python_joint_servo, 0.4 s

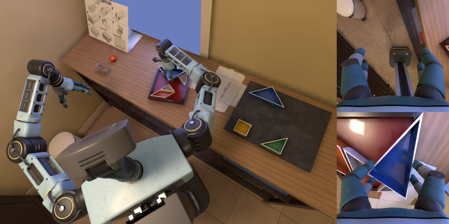R joints 61 45 -54 69 -115 96 -121, 565 -357 67, 0 -2 -100, 74 -68 1, 73, tips 19 -44 131, 19 45 131, -19 45 131, -19 -46 131. L joints 97 25 -76 68 -91 109 -47, 559 149 269, 0 0 -100, 0 -100 0, 112, tips 19 66 131, 19 -66 131, -19 -66 131, -19 66 131. Torso joints 686. Base. Camera -87 -140 963, 43 -8 -90, -47 -87 -15
right.servo_j([1.070, 0.786, -0.938, 1.210, -2.008, 1.677, -2.114])
right.gripper.move(0.073)
right.move_thumb(0.019, -0.044, 0.131)
right.move_index(0.019, 0.045, 0.131)
right.move_middle(-0.019, 0.045, 0.131)
right.move_ring(-0.019, -0.046, 0.131)
left.servo_j([1.697, 0.437, -1.318, 1.182, -1.581, 1.896, -0.813])
left.gripper.move(0.112)
left.move_thumb(0.019, 0.066, 0.131)
left.move_index(0.019, -0.066, 0.131)
left.move_middle(-0.019, -0.066, 0.131)
left.move_ring(-0.019, 0.066, 0.131)
torso.move(0.686)
base.move(0.000, 0.000, 0.000)

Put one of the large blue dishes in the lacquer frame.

right.servo_j([1.040, 0.778, -0.950, 1.193, -2.017, 1.632, -2.117])
right.gripper.move(0.058)
right.move_thumb(0.018, -0.021, 0.128)
right.move_index(0.022, 0.009, 0.125)
right.move_middle(-0.016, 0.008, 0.124)
right.move_ring(-0.016, -0.012, 0.126)
left.servo_j([1.696, 0.438, -1.318, 1.183, -1.581, 1.896, -0.813])
